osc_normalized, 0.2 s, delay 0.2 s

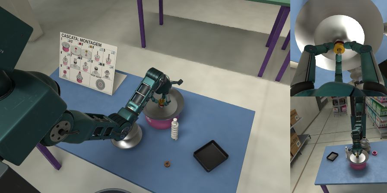R 591 -109 856, -1 0 -100, -100 2 1, 31, tips 0 -23 151, 21 12 151, -22 12 152. Camera -119 -413 1781, 57 32 -75, 42 -91 -7

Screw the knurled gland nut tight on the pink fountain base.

[-0.001, -0.002, 0.001, 0.003, 0.008, 0.659, 0.51, 0.000, -0.006, 0.000, 0.000, 0.000, 0.000, 0.000, 0.000, 0.000]
